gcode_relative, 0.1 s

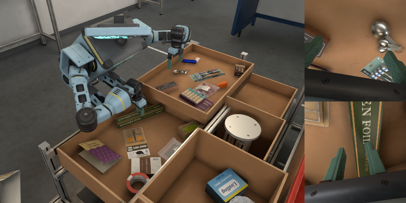R 457 -90 484, 4 18 -98, -97 24 1, 35. L 447 269 649, 0 -1 -100, 0 100 -1, 110. Base. Camera 1177 -917 1451, -47 62 -63, 79 62 2

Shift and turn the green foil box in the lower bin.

T1 G91 G1 X14.9 Y13.0 Z-0.6 A0.4 B0.0 C3.3 S19.6
